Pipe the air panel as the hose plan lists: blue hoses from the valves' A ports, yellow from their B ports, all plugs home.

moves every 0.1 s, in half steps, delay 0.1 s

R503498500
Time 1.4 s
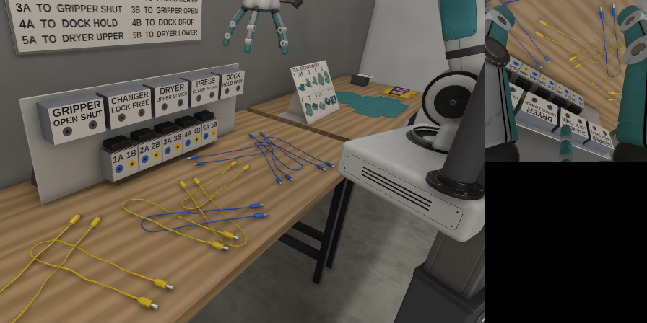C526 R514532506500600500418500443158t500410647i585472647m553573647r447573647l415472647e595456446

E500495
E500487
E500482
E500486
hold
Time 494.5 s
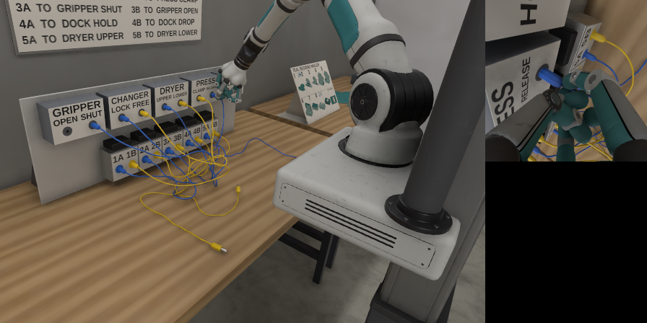C526 R487589567454586523518534408030t500528599i512496646m516522608r492510646l515504618e548483471

Rr499502500
hold
hold
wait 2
R524492481
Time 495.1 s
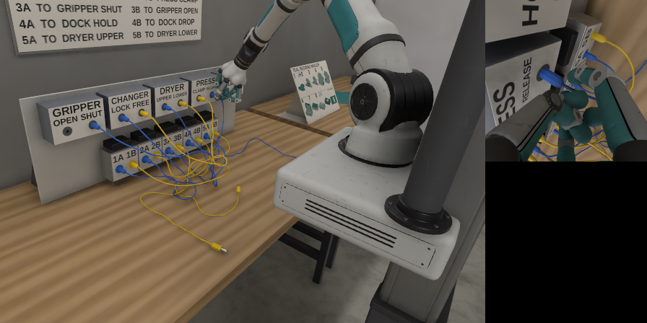C526 R487589566454586523518534408032t500529599i515495647m516522608r491513646l515504619e548483471

R547488462500504500500
R573482447499520505500
R587482438496538509500
R594492443496556512500
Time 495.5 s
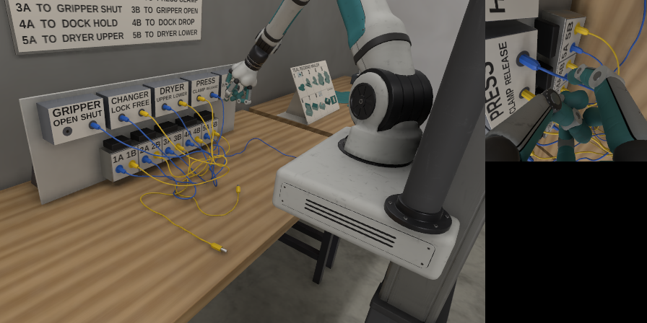C526 R504586555456584531497533406032t500529599i515495647m516522608r491513646l514504619e556471461

R595508457497570514500
R593524477497578511500
R588532491499578505500
R577534500498570501500
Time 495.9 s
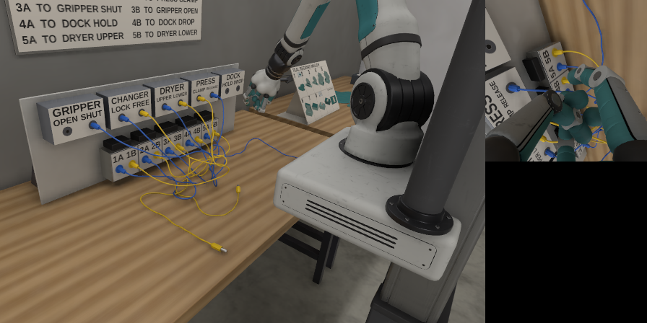C526 R522591551470582549449530419032t500529599i515495647m516522608r491513646l514504619e560465454

R569534503499564498500
R568534504501566497500
R572538503499572494500
R578540505498576492500
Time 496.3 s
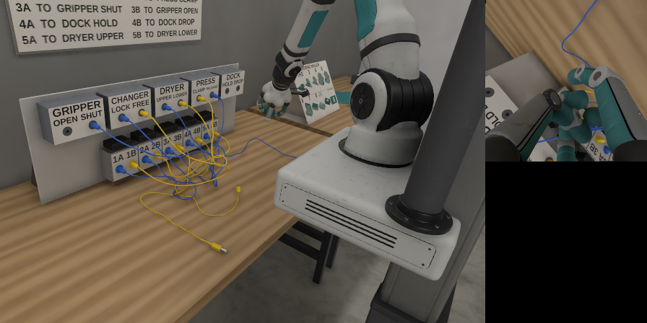C526 R539598552499583557416530455032t500528599i515495647m516522608r491513646l515504618e558467456

R577540507497578490500
R576538510497580490500
R575536508495580491500
R574536511496578493500
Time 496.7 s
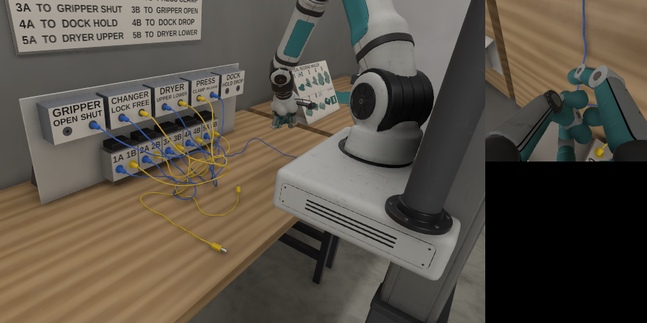C526 R557607553535583543407535509032t500529599i515495647m516522608r491513646l514504619e555475466

R575536513495578496500
R579538511492578498500
R583540510491578501500
R583546510493578504500
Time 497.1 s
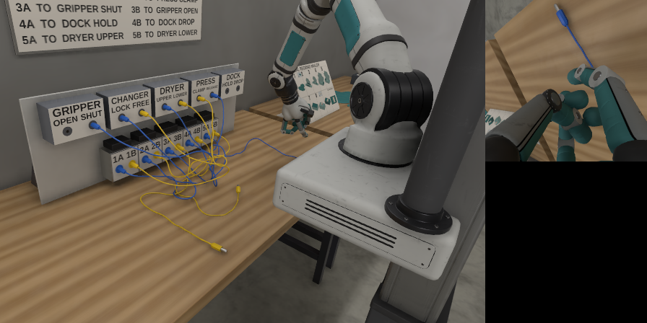C526 R578617555553585505432538563032t500528599i515495647m516522608r491513646l515504618e558490479

R579556511491576508500
R561562508491562508500
R534560503493538504500
R513544499497518502500
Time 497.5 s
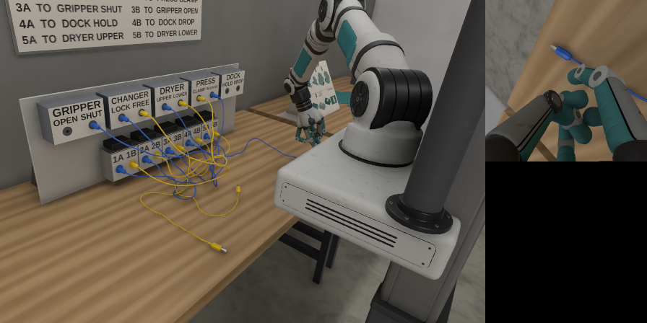C526 R588629556547586481459541582032t500529599i515495647m516522608r491513646l514504619e566509490

R502520496
R501502497
hold
hold
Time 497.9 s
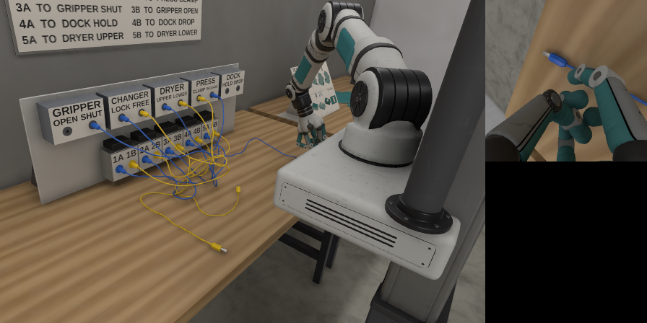C526 R588632556546586479461541582032t500529599i515495647m516522608r491513646l515504618e566512491

hold
hold
R499498498
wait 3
R511504491
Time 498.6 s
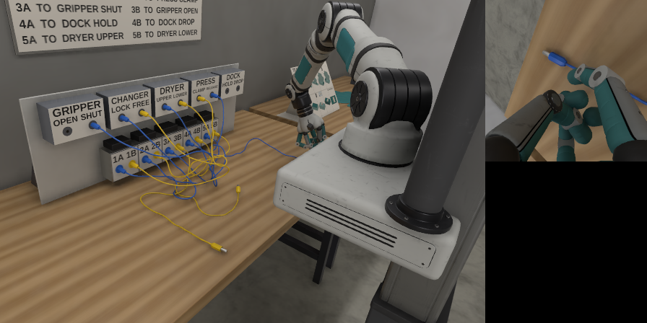C526 R588632556546586479460541582032t500529599i515495647m516522608r491513646l514504619e566512491

R521512485500498500500
R531516481500496500500
R533520480500496500500
R528520481500496500500
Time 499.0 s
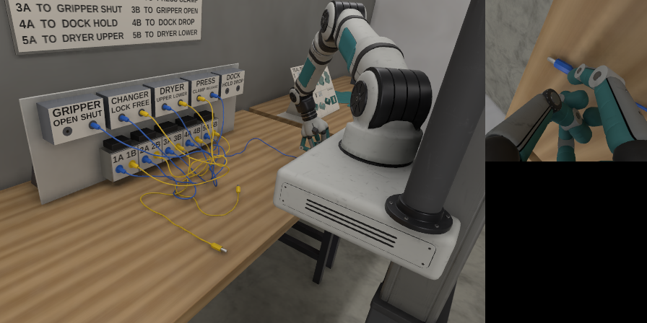C526 R594636553546586480459541581032t500528599i515495647m516522608r491513646l515504618e569512491

R521520485
R513518490
R508518493
R506516494
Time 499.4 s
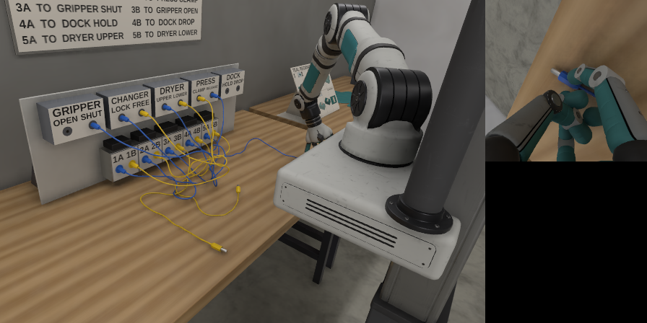C526 R598641551547586481458541581032t500529599i515495647m516522608r491513646l514504619e571514492

R504514495
R502508496
R501502497i501500500
Ri502500500r500501501
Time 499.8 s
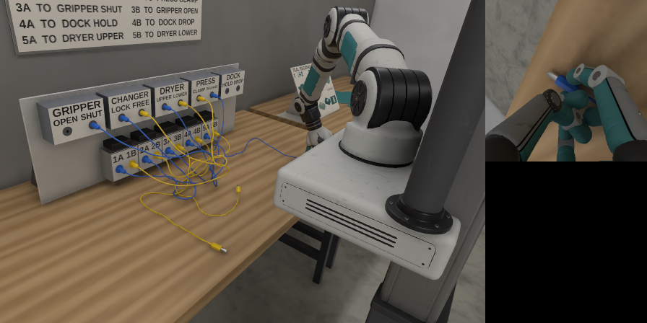C526 R598643551547586481458541581032t500528599i514495646m516522608r490512646l515504618e571515492

Ri503501501r500502501
Ri491505498r507492499
Ri484507492r511487491
Ri486506492r510488491
Ri488507491r511491491
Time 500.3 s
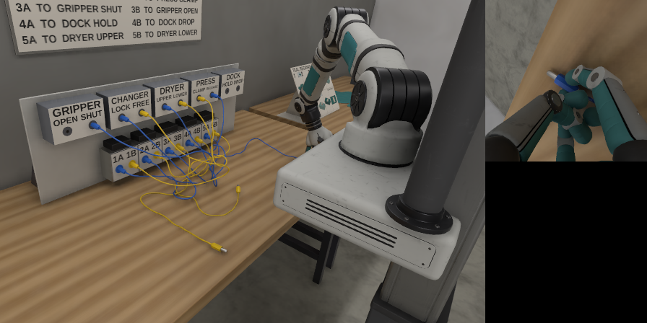C526 R598643551547586481458541581030t500529599i512494647m516522608r491509647l514504619e571515492

Ri489508492
Rr511493493
hold
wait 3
Ri482508487r513485487
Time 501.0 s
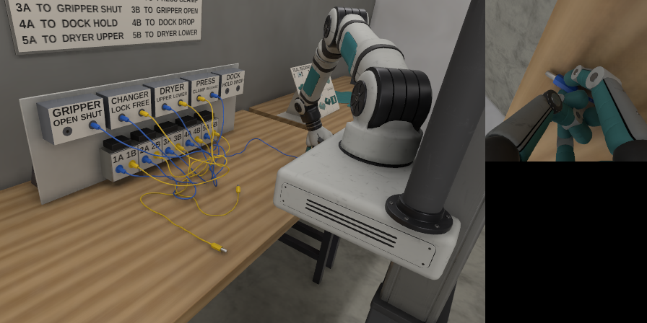C526 R598643551547586481458541581030t500529599i511494646m516522608r491509646l514504619e571515492

hold
hold
Rr514487488
Ri484510488r515488488
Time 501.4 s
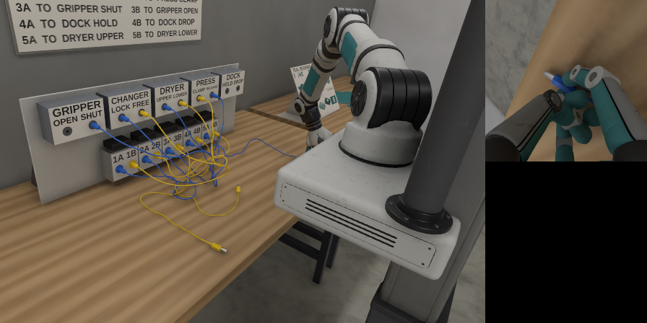C526 R598643551547586481458541581029t500528599i510493645m516522608r490507645l515504618e571515492

hold
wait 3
R501496497
R501494497
R501492497
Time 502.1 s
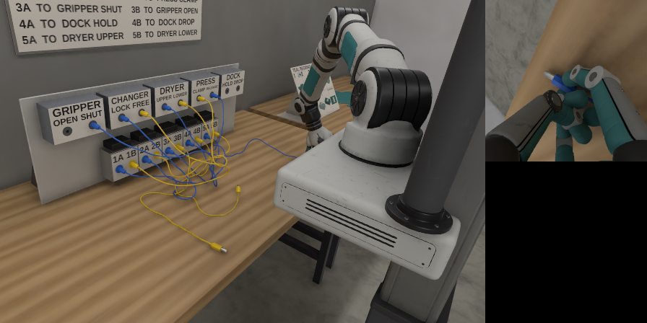C526 R598643551547586481458541581029t500529599i510493645m516522608r490507645l514504619e571515492

R499488498
R499468498
R499444498503496501500
R490424499506480499500
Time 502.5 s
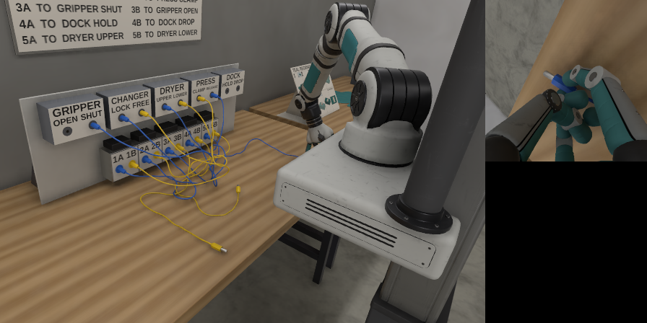C526 R598636551547587482457540581029t500528599i510493645m516522608r490507645l515504618e571509491

R483422499507468496500
R487450498505476497500
hold
R502498499
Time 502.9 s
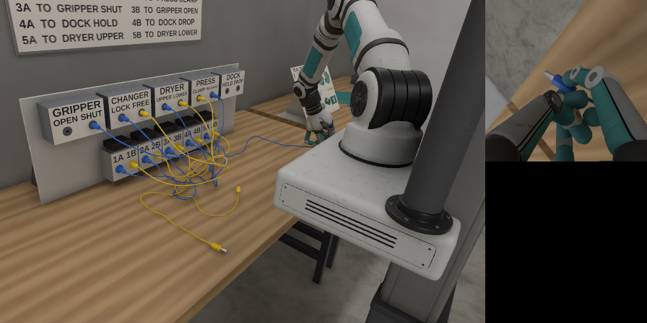C526 R595626551550586493445538574029t500529599i510493645m516522608r490507645l514504619e569498485

hold
hold
hold
R482478501504480500500
R463458504508458498500
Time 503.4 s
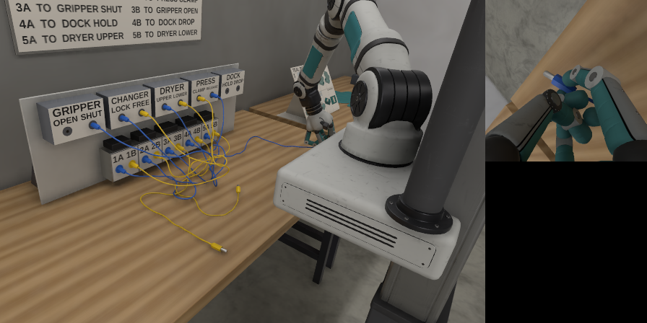C526 R594624552551586497440537571029t500528599i510493645m516522608r490507645l515504618e568496484

R448454506511446498500
R441462510512442500500
R439466511510440501500
R439468511509440504500
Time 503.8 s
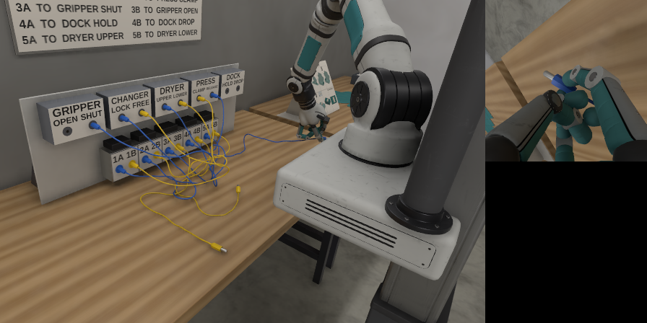C526 R583616555548585522418534547029t500529599i510493645m516522608r490507645l514504619e563484475

R439468511508440505500
R439468511508440505500
R440468513509440507500
R441468515508440509500
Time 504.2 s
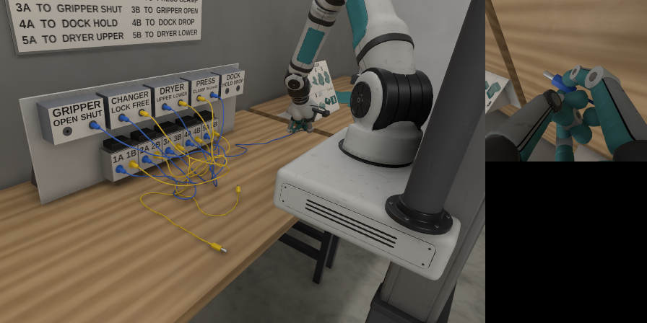C526 R569610559529584545405529507029t500529599i510493645m516522608r490507645l515504619e562476468

R443468513505440509500
R443468513504440507500
R440466517505440509500
R440466517504440507500
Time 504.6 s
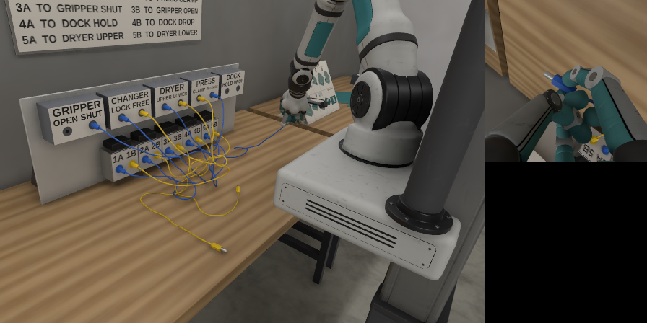C526 R554603562501583555410525464029t500529599i510493645m516522608r490507645l514504619e565472464

R441466519505440504500
R441466519504438502500
R440464520502438499500
R438464521501440497500
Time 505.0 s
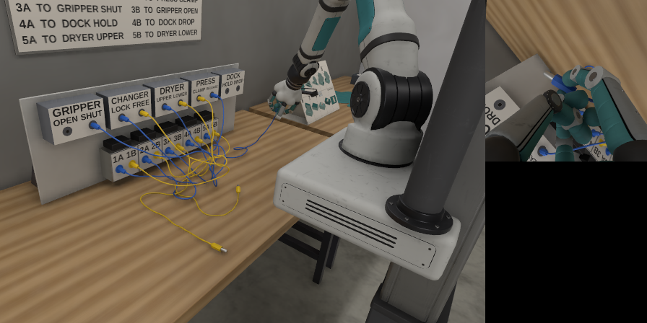C526 R540596566473581552435525428029t500529599i510493645m516522608r490507645l515504619e566472464

R433466521502440496500
R432468522505440492500
R430472528505440490500
R428478536504442488500
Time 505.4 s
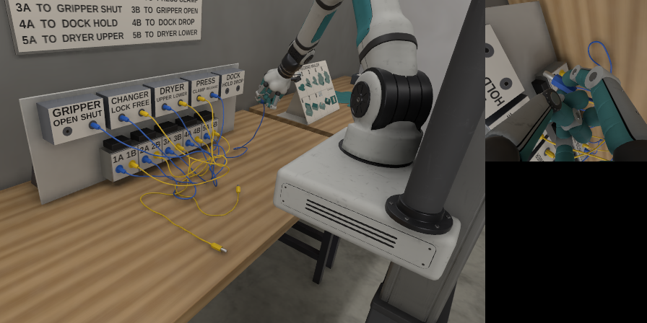C526 R524589571458583537476529407029t500529599i510493645m516522608r490507645l515504618e563476469

R422488545506444487500
R422496549508452486500
R437502543507470491500
R456502531
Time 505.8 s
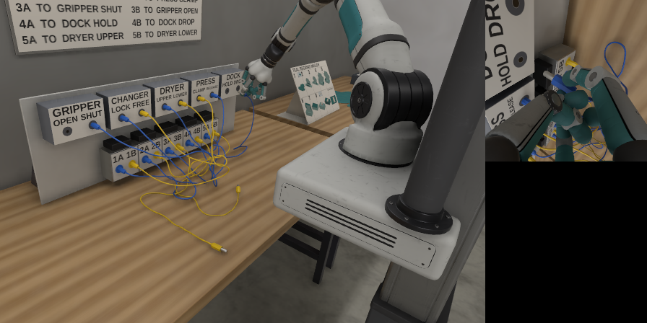C526 R507588581455586523516533407029t500529599i510493645m516522608r490507645l514504619e556489478

R477500516503498501500
hold
hold
hold
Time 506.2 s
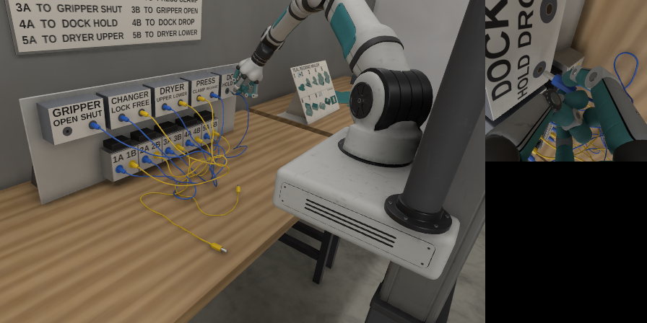C526 R503589584455586523519534408029t500528599i510493645m516522608r490507645l515504618e555492480

R497496499498498497500
R496496500494494494500
R496498500494492494500
R497498499494494494500
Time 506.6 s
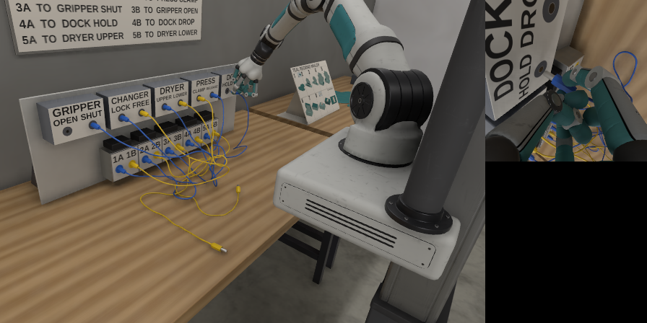C526 R502588584457588519522531408029t500529599i510493645m516522608r490507645l514504619e554495481

R497496499496494493500
R497496499497496495500
R499498498495496496500
R500498500497496495500
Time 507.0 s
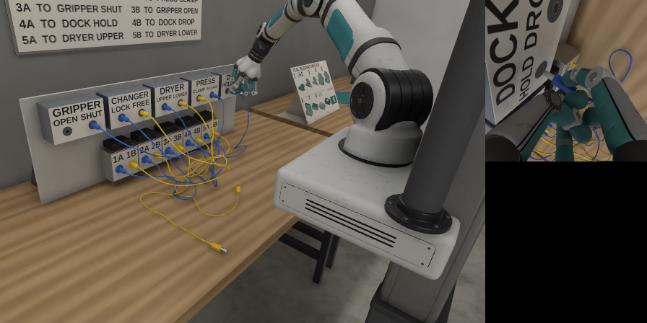C526 R501589585460590514527527407029t500528599i510493645m516522608r490507645l515504618e553499483

R498498501497496495500
R497498499496496498500
R494496501499496498500
R490498503499498498500
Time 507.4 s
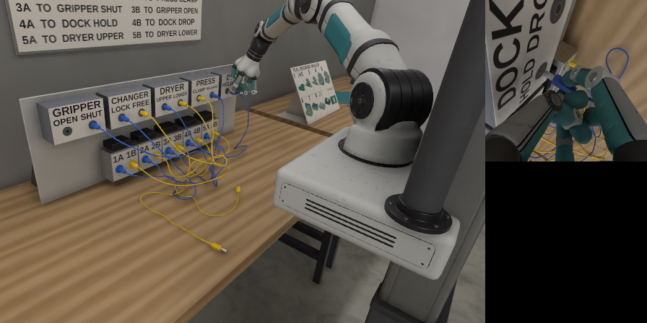C526 R501589585462592511531523408029t500529599i510493645m516522608r490507645l514504619e552502485

hold
hold
R499496498
hold
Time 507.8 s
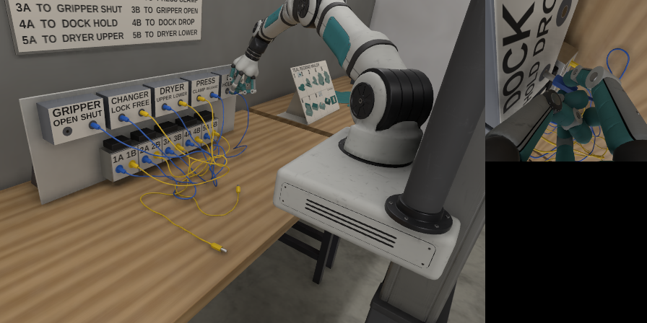C526 R500589586463592510531523408029t500529599i511494645m516522608r491508645l515504619e551504485

hold
R502498496
R506498494
R507496496
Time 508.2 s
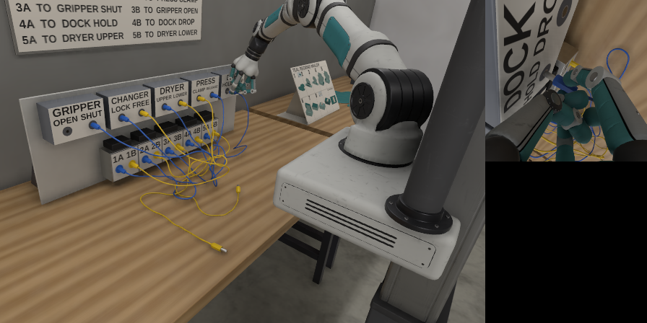C526 R500589586463592510531523408029t500529599i510493645m516522608r491507645l514504619e551503485

R506494499
R503494501
R498496501
R496496500
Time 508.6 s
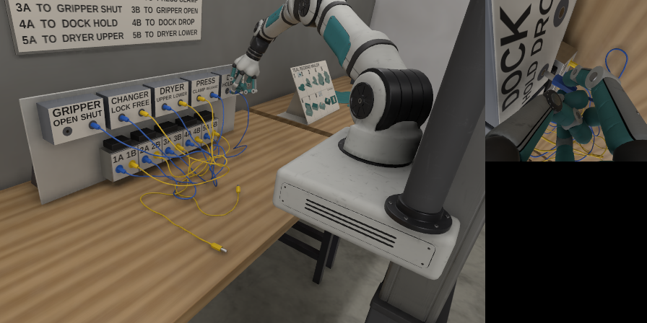C526 R501588586463592510531523408029t500529599i510493645m516522608r491507645l515504619e552503485

R496498500
hold
hold
hold
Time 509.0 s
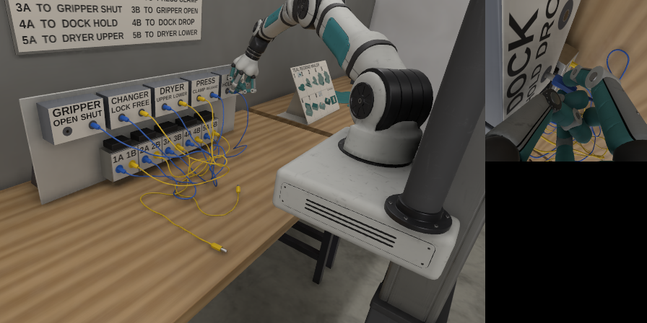C526 R500588587463592510531523408029t500529599i510493645m516522608r491507645l515504618e551504485

Ri482509487r514486487
hold
hold
Ri483510487
Rr515487487
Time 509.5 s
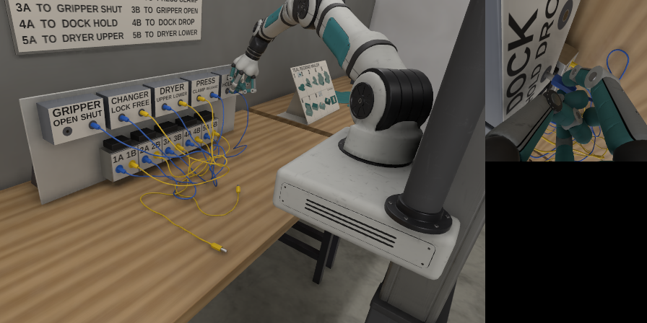C526 R500588587463592510531523408029t500529599i510493645m516522608r490507645l515504618e551504485

hold
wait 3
R499496498500506500500
R497496499500512500500
R490494503501514502500
